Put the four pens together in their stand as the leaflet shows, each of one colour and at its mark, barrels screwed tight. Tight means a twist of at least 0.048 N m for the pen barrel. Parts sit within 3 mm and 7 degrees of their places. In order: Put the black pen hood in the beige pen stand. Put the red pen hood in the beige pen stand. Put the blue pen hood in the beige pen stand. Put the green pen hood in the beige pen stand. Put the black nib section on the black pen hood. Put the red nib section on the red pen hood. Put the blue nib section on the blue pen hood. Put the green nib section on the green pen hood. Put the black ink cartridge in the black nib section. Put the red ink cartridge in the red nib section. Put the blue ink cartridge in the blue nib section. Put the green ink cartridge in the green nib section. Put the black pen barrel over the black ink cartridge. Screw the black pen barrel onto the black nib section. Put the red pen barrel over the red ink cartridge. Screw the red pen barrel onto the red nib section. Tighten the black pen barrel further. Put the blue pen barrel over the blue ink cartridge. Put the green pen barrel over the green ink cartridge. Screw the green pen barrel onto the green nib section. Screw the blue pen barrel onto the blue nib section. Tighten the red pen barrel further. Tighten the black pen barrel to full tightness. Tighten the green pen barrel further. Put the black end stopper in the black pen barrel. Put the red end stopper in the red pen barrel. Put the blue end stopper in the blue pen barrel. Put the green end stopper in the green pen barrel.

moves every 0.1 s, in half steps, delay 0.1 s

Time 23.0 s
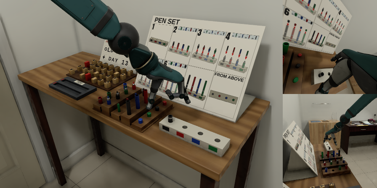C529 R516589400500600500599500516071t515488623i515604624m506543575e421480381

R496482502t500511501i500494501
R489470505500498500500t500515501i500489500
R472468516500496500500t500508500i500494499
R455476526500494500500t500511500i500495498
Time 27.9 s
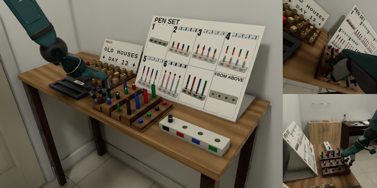C529 R458601434500600500585500552000t515535624i516558625m506543573e402469395

Rt502519493i503482493m500500497
Rm500500497
Rm500500497
Rm500500497
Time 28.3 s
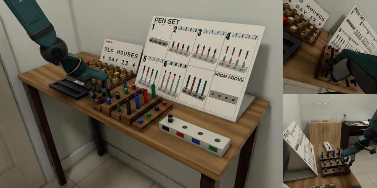C529 R458601434500600500585500552000t515536624i517558625m506544569e402469395

hold
R500498500m500500497
R500492500
R500484500t503518493m500500497
R500478500
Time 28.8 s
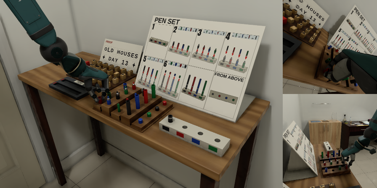C529 R458600434500600500585500552000t515536624i517558625m506544565e401468395

R500476500
R500468500m500501499
R500460500
R504448498
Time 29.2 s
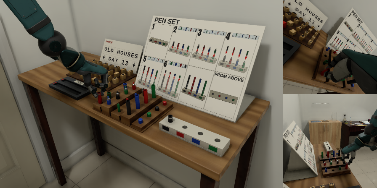C529 R458595434500600500585500552000t515537624i517558625m506544563e398466393

R508440494500502500500
R523432484500506500500
R539434474500510500500
R561454461500516500500
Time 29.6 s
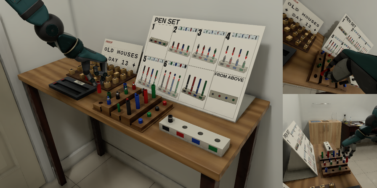C529 R460583432500600500586500550000t515537624i517558625m506545563e390462387

R578478451500520500500
R586494445500520500500
R587500442500520500500
R588502439500518500500
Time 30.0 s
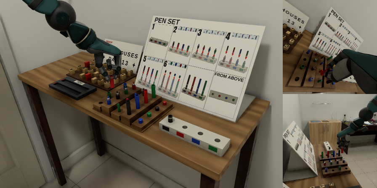C529 R474577424500600500592500539000t515537624i517558625m506545563e392462384

R591502440499518498500t504518493
R591500440499516498500
R588500439499516498500
R587500440500514500500
